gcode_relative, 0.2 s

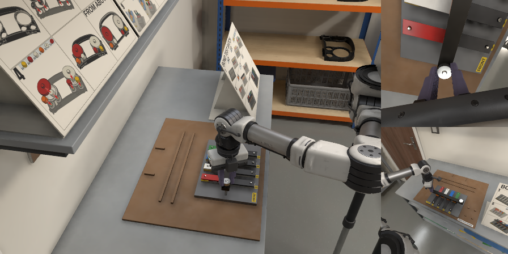R 642 182 84, 0 0 -100, -90 -45 0, 23. Base. Camera 573 1006 915, 17 -78 -60, -98 -20 -2

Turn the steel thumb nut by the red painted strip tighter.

G91 G1 X0.0 Y0.0 Z0.0 A0.0 B0.0 C-4.4 S12.8
